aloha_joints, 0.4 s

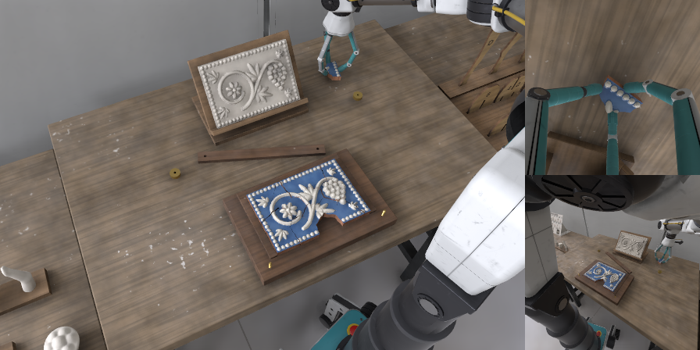R joints 61 46 -81 64 76 -70 -135, 627 -446 37, 0 0 -100, -90 44 0, 37, tips 0 -23 198, 21 13 199, -23 13 199. Torso joints 529. Base. Camera 26 398 997, 40 -37 -84, -68 -73 0
[1.056, 0.794, -1.410, 1.109, 1.330, -1.223, -2.361, 0.21, 0.000, -0.023, 0.198, 0.021, 0.013, 0.199, -0.023, 0.013, 0.199, 0.529, 0.000, 0.000, 0.000]

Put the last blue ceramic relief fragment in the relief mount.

[1.052, 1.050, -1.415, 1.563, 1.308, -1.276, -2.014, 0.12, 0.000, -0.008, 0.194, 0.001, 0.001, 0.192, -0.002, 0.001, 0.191, 0.528, 0.000, 0.000, 0.000]
